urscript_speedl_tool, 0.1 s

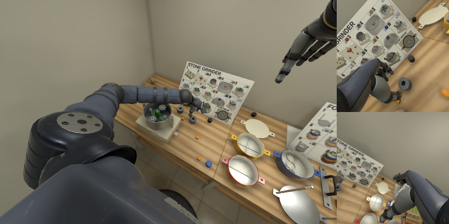R 319 196 308, 0 100 0, 64 0 77, 96, tips 15 -12 123, 21 106 124, 4 106 125, -13 107 122, -28 104 102. L 158 609 477, -1 100 -1, -72 -1 -70, 33, tips 16 -14 125, 15 -80 125, 6 -43 74, -9 -40 66, -21 -39 60. Base. Head 40 52. Camera 713, 0 78 62, 100 0 0

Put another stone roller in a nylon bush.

speedl(in_tool([0.000, 0.000, 0.000, 0.00, 0.00, 0.00]), a=5) # right
rq_move(0) # right
set_thumb([0.000, 0.000, 0.000]) # right
set_index([0.000, 0.000, 0.000]) # right
set_middle([0.000, 0.000, 0.000]) # right
set_ring([0.000, 0.000, 0.000]) # right
set_little([0.000, 0.000, 0.000]) # right
speedl(in_tool([0.006, -0.016, 0.105, 0.00, 0.00, 0.00]), a=5) # left
rq_move(168) # left
set_thumb([0.000, 0.000, 0.000]) # left
set_index([0.000, 0.000, 0.000]) # left
set_middle([0.000, 0.000, 0.000]) # left
set_ring([0.000, 0.000, 0.000]) # left
set_little([0.000, 0.000, 0.000]) # left
set_base([0.000, 0.000, 0.00])
set_head([0.00, 0.00])
